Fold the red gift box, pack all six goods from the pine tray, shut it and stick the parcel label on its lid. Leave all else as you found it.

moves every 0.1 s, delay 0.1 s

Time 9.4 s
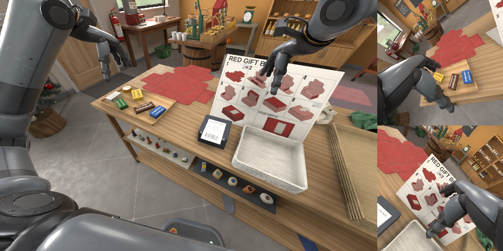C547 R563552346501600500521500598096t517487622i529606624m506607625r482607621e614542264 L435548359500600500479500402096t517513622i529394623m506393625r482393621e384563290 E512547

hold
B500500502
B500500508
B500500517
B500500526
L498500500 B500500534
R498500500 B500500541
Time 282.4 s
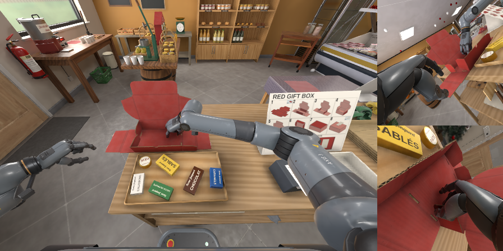C546 R480634364511593536401514495024t517536624i529605624m506549614r485579621e573577304 L389617323534581548452559435024t517481624i526426625m506457575r487460566e373564206 E500546

Lt500493500i501492500m500504501r500503502
Lt499486500i501487500m500499505r500499507
Lt499486500i501487500m500497507r500499507
Lt500486499i501487499m500497508r500498507
Lt501491500i501487499m500497507r500498507
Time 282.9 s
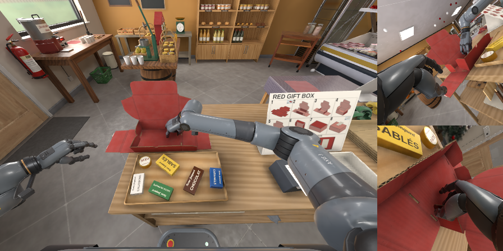C546 R480634364511593536401514495024t517536624i529605624m506549614r485579621e573577304 L388617323534581548452559435018t516468624i527413625m506456581r487460573e373564206 E500546

Lt501495500i501487498m500496507r500497507
Li501487497m500495507r500497507
Li501488497m500495507r500496507
Lm500495507r500496507
Li501494498m500494507r500495507
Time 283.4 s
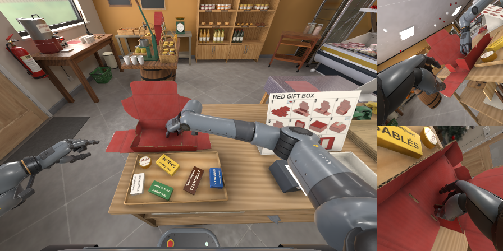C546 R480634364511593536401514495024t517536624i529605624m506549614r485579621e573577304 L388617323534581548452559435023t517462624i529394622m506450591r487457583e373564206 E500546

Li501495498m500494507r500495507
Lm500493506r500494507
Li500497499m500492506r500494506
Li500498500m500492506r500493506
Lt500499500i500498500m500492505r499493506
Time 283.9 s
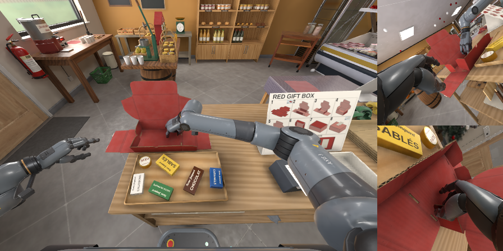C546 R480634364511593536401514495024t517536624i529605624m506549614r485579621e573577304 L388617323534581548452559435032t517462624i530386619m506440602r486448594e373564206 E500546

Li500497499m500491505r499492506
L500500501i500496498m500491505r499492505
Lt500501500m500490504r499491505
L499501501t500501500m500490504r499491504
Lm500490503r499491504
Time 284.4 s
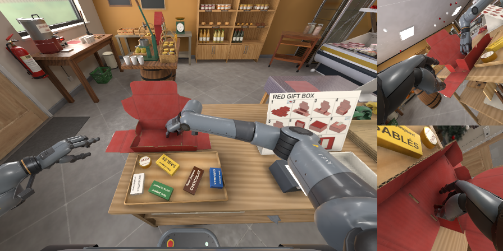C546 R480634364511593536401514495024t517536624i529605624m506549614r485579621e573577304 L389617323534581548452559435042t517461624i531381617m506425611r485435604e373564206 E500546

Lm500489503r499490503
L499505500m500489502r499490503
L498513498502500499500m500489501r499490502
L496522496503499498500m500492501r499492502
L494528495504499497500m500494502r499494502
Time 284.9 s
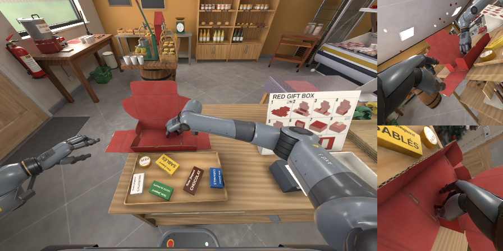C546 R480634364511593536401514495024t517536624i529605624m506549614r485579621e573577304 L388620322535580549452560435050t517462624i531380617m506409615r484421609e374566206 E500546

L494532494505499497500m500496502r500496502
L494534494505499497500m500496502r500496502
L495534495504499496500m500496502r500496502
L496533495504499496500m500496502r500496502
L496533494504499497500m500496502r500497502
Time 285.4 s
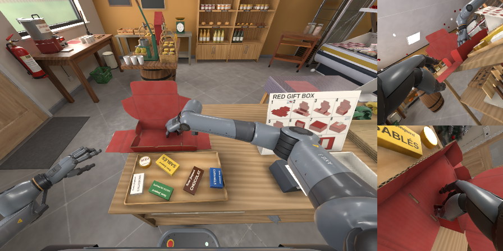C546 R480634364511593536401514495024t517536624i529605624m506549614r485579621e573577304 L386636319539573556458568440055t517462624i531380617m506401618r484412612e378580206 E500546

L495532494504499497500m500496501r500497502
L495532497504499497500m500496501r500496502
L497533503503500498500m500496501r500496501
L499532507502500499500m500496501r500496501
L501528510501500499500m500496501r500496501
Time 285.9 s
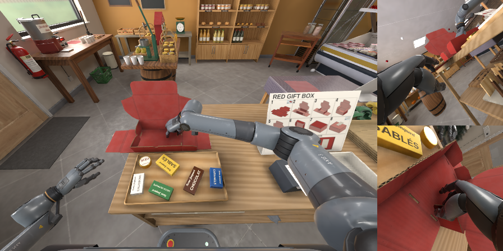C546 R480634364511593536401514495024t517536624i529605623m506549614r485579621e573577304 L384654317542566562462575446058t517462624i531380617m506394620r483406615e384594211 E500546

L505520515t500499500m500496501r500497501
L509510523m500496501r500496501
L512504527m500496501r500496501
L512501528m500496500r500496501
L510500524500499500500m500496500r500496501
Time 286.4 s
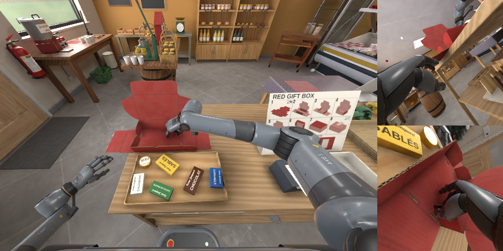C546 R480634364511593536401514495024t517536624i529605623m506549614r485579621e573577304 L388662328543565563463576447061t517461624i531380617m506387622r483399617e387603223 E500546

L507500518m500495500r500496501
L505501511m500496500r500496500
L502501506m500496500r500496500
Lm500496500r500496500
Lt500501500m500496499r500496500
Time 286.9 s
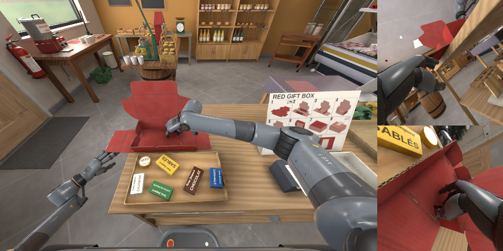C546 R480634364511593536401514495024t517536624i529605623m506549614r485579621e573577304 L392662334542564564464576447064t517461624i531380617m506379622r482392617e388604226 E500546

Lr500496500
Lr500496500
L499500501m500499500r500496500
L497496502500502500500r500496499
L495491503500503500500r500496499
L495486504500504500500r500496499
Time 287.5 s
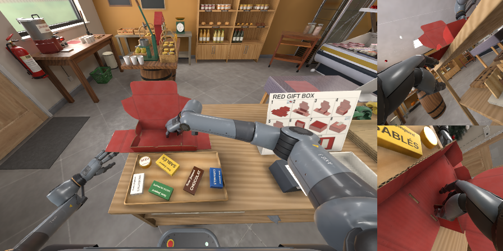C546 R480634364511593536401514495024t517536624i529605623m506549614r485579621e573577304 L391661335543564563463577447067t517462624i531380617m506377621r481386617e387604227 E500546

L494482505500506500500r500496499
L495480505499507500500m500499500r500496499
L496480506499507500500
L498481506500507500500r500499500
L499482506500507500500m500499499
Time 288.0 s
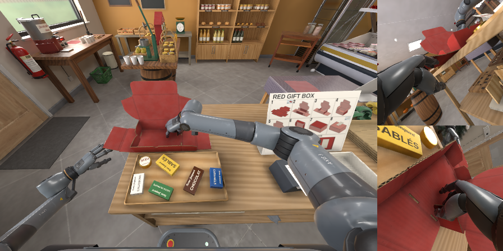C546 R480634364511593536401514495024t517536624i529605624m506549614r485579621e573577304 L389651336549565558457576451067t517462624i531380617m506376621r481379615e382598230 E500546

L500482507499508500500
L500481508499509500500i500499499
L501481508499509501500i500496498
L504482508499509501500i501495497m500501500
L506482509499509501500i501495497
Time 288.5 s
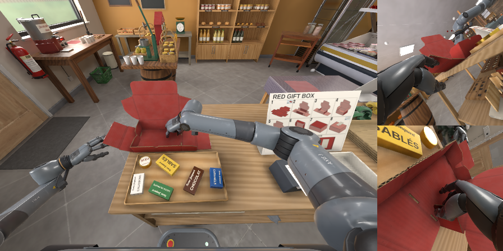C546 R480634364511593536401514495024t517536624i529605624m506549614r485579621e573577304 L390639340558566548448575459066t517462624i530383618m506375620r481379616e377591238 E500546

L507483509499509501500i501495497m500501501
L508483509499509501500i501495497
L508484510499509501500
L510485511499510501500i501495497
L513488510499510502500
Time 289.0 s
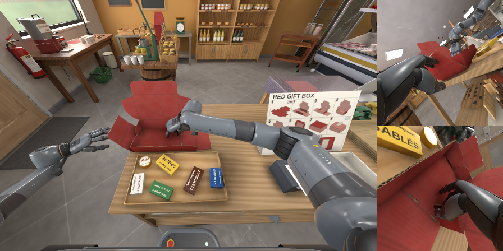C546 R480634364511593536401514495024t517536624i529605624m506549614r485579621e573577304 L394630343563568537441573467068t517462624i531378615m506376621r481379616e376587245 E500546

L514488510499509502500
L514489510498509501500
L515490510498509501500i500500499
L516492510499508502500i500501501
L516494510500507502500
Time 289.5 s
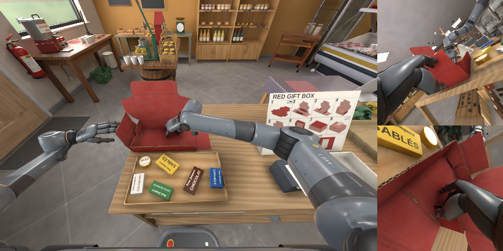C546 R480634364511593536401514495024t517536624i529605624m506549614r485579621e573577304 L402624348567571524433571477069t517462624i531377615m506376621r481379616e377584256 E500546

L515495509499506502500
L512497506499505502500i500501500
L508497505500504501500i500502501
L504499503m500498499
Li500501501m500497498
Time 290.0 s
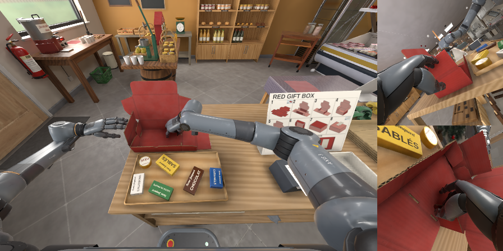C546 R480634364511593536401514495024t517536624i529605623m506549614r485579621e573577304 L409620351566573516429568484067t517462624i531379616m506377622r481379616e379583262 E500546

hold
Lm500497498
L500502502
L503502502499501501500m500499500
L506502502499502501500m500501501
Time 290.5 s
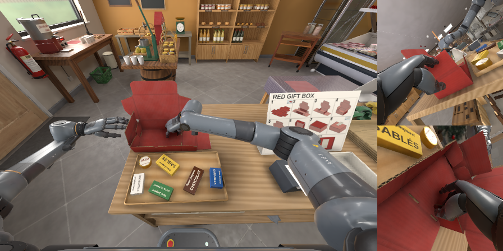C546 R480634364511593536401514495024t517536624i529605624m506549614r485579621e573577304 L410621351566573516429568484068t517462624i531380617m506374619r481379616e379583263 E500546

L509502503500502501500m500504503
L511502503500503501500m500507504
L511502504499503501500m500507503
L510504504499503502500m500506502
L510506503500504503500m500502500
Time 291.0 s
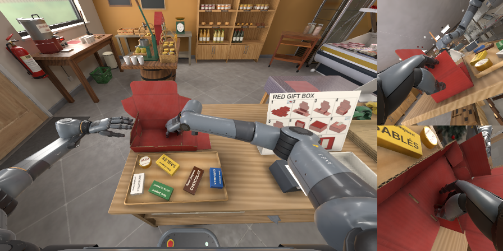C546 R480634364511593536401514495024t517536624i529605623m506549614r485579621e573577304 L415621352566574512427567487066t517462624i531380617m506379623r481379616e380583264 E500546

L511506503500504504500m500499499
Rt500503500m500492496 L511508503499504505500m500495497
Rt501508498m500492495 L510509504499504505500m500492496
Rt501512497m500492495 L509509504499503506500m500490496
Rt501515495m500491493 L507509504499502506500
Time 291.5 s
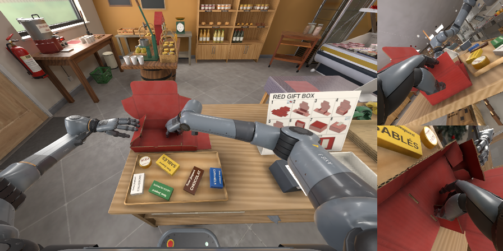C546 R480634364511593536401514495025t517535624i529604624m506548614r485579621e573577304 L420624353561579507422562492067t517462624i531380617m506376620r481379616e382583269 E500546

Rt500516495m500491492 L505510503499502506500m500499501
Rt500517495 L503511503499502507500i500499499m500505503
L501510503499501506500i500498498m500507503
L500508503500501504500i500496497m500507503
L500505502500500503500i501495497m500508503
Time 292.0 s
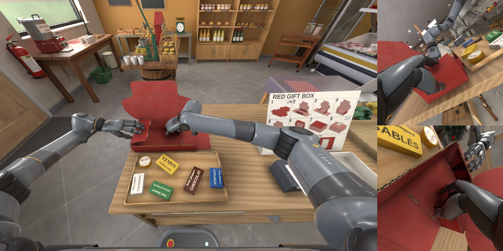C546 R480634364511593536401514495024t517536624i529605623m506549614r485579621e573577304 L422628354553585504416553494070t517462624i531380616m506372619r481379616e383582271 E500546

Lm500510504
Li500496497m500511504
Li500503502m500512504
Lm500513505
L498504502499500501500i500503502
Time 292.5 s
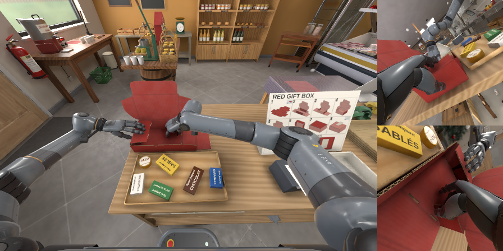C546 R480634365511593536401514495024t517537624i529605623m506549614r485579621e573577304 L423629354552586504415552495069t517462624i531377615m506376621r481379616e382582271 E500546

Lm500510505
Lm500509504
Lm500508504
L500505502499500502500m500508503
L501505502499500503500
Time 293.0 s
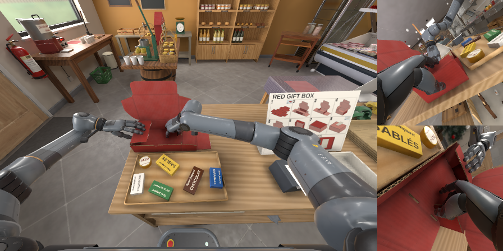C546 R480634365511593536401514496024t517537624i529605623m506549614r485579621e573577304 L423629354552586504415552495067t517462624i531380617m506376621r481379616e383582272 E500546

L502506503499500504500m500508502
L503506503499500505500
L503505503499500504500m500505501
L502505502499500504500m500501501
L502505502m500498500
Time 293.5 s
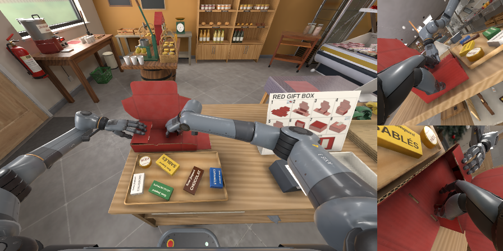C546 R480634365511592536401514495024t517537624i529605623m506549614r485579621e573577304 L424630355548588503412548496066t517462624i531380617m506379621r481379616e383581273 E500546

L502505502499500503500m500497500
Lm500497501
Lm500499501
Li500499499m500503502
Li500498499m500507502
Li498514507m500513505r501513505
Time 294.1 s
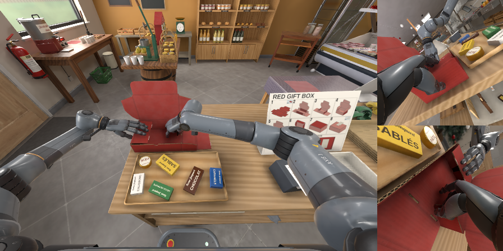C546 R480634365511593536401514495024t517537624i529605623m506549614r485579621e573577304 L425630355546589503411546496069t517462624i531379616m506373621r481379616e383581273 E500546

Lm500518506r502517507
Lm500518506r502517506
Lt500499500m500518505r502518505
Lt500497499m500518504r502518504
R501510501 Lt500495498i499505502m500519503r502518503
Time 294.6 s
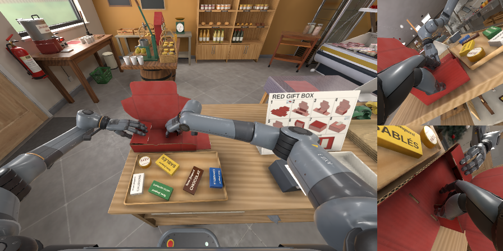C546 R480634365511592536401514496024t517537624i529606623m506550614r485579621e573577304 L425629355546589503411546497059t517463624i530390622m506387625r482392621e382581273 E500546

Lt501494498m500519502r502518502
Lt502491496m500519501r502518501
Lt502489496m500518500r501516500
hold
hold
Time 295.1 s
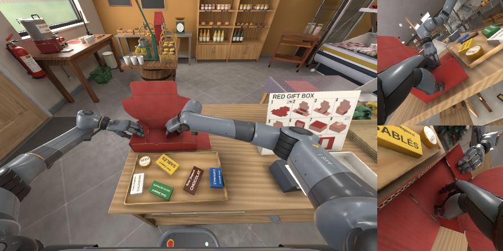C546 R480634364511593536401514495024t517537624i529605623m506550614r485579621e573577304 L425631355545589503411545496040t517460622i529394624m506412629r484413624e383581273 E500546

R501509500
hold
hold
hold
L500498501
hold
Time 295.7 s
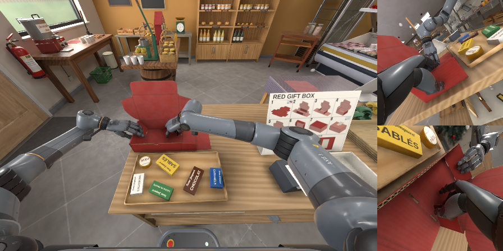C546 R480634364511593536401514495024t517537624i529605624m506550614r485579621e573577304 L425631355545589503411545496036t517458622i529394624m506417628r484417624e383581273 E500546

Lt500504502
Lt501503501
Lt502501500
Lt502497499
Lt502493497
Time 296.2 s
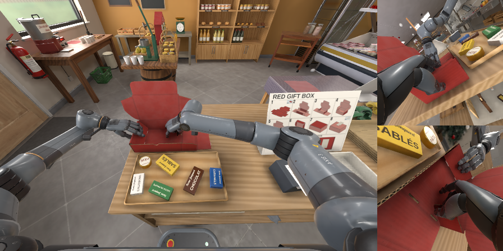C546 R480634364511593536401514495024t517537624i529605623m506550614r485579621e573577304 L425630355545589503411545496040t517462623i529394624m506417628r484418624e382581273 E500546

Lt502491496
L500502501499500503500
L501501501499501506500
L502501501500501508500
L503501501500501509500
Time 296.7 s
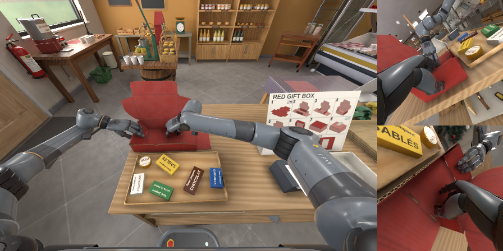C546 R480634364511593536401514495024t517537624i529605623m506550614r485579621e573577304 L425630355541591502409541496036t518458621i529394624m506418628r484418624e382579273 E500546

L502500501499501510500
L502500502499500510500
L502500502499500510500
L502500502499500510500t498503503
L502501501499500510500t497503503
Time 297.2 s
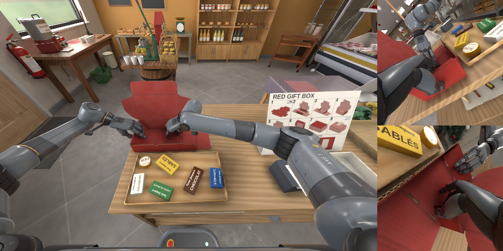C546 R480634364511593536401514495024t517537624i529605623m506550614r485579621e573577304 L426630355523597501403523497035t519458621i529394624m506418628r484419623e381574274 E500546

L502501501499500510500t496502502
L501501501499500509500t497498500
L501501502500500508500t499496498
L501502502500500506500t501498498
L500501502500500504500
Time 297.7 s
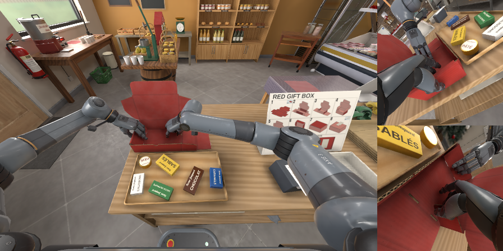C546 R480634364511593536401514495024t517537624i529605623m506550614r485579621e573577304 L426630355504600500400504497039t515461624i529394624m506418628r484420623e380569276 E500546

hold
hold
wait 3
L499503501
hold
hold
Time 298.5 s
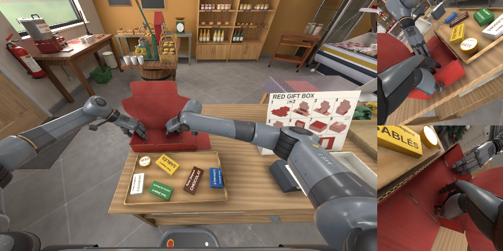C546 R480634364511593536401514495024t517537624i529605623m506550614r485579621e573577304 L426630355502600501400502497039t516462623i529394624m506418628r484420623e380568276 E500546

hold
Lt502498501m500509497r501511498
Lt504495500i499509503m500514497r501514498
Lt505491498i498518504
Lt505489496i498518504m500507498
Lt503492496i498518502m500504498
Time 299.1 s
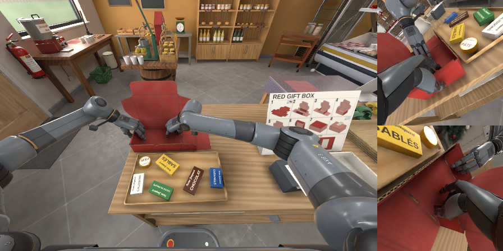C546 R480634364511593536401514495024t517537624i529605623m506550614r485579621e573577304 L426630355502600500400502497025t518460623i528407627m506429626r485430622e380569276 E500546

Lt501495497i498518500m500504498
L501500501t499496497i498518499
Lt499494496i499518498m500503499
Lt499492496i499516497
Lt499498501i499515497
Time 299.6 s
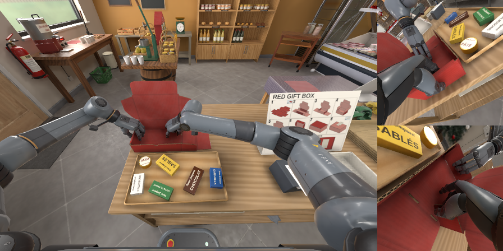C546 R480634364511593536401514495024t517537624i529605623m506550614r485579621e573577304 L426630355502600500400502497013t517461622i525431627m506431625r486432622e380569276 E500546

Lt499501503i498517496m500504498
Li499517495m500505498
Li498517495r500502500
Li499517495
Li499517494
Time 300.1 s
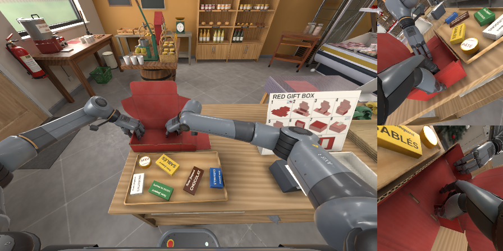C546 R480634364511593536401514496024t517537624i529606623m506550614r485579621e573577304 L427630355502600501400502497012t516465625i525438626m506436622r486435622e380569276 E500546

Lt501497499
hold
hold
hold
hold
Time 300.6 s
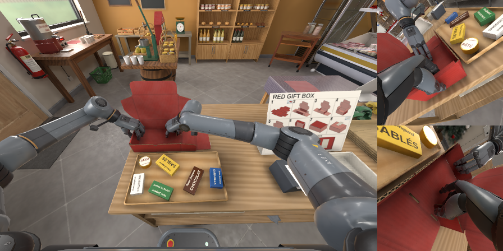C546 R480634364511592536401514496024t517537624i529606623m506550614r485579621e573577304 L427630355502600501400502497010t516465625i525441626m506436622r486435622e380569276 E500546

hold
hold
hold
hold
hold
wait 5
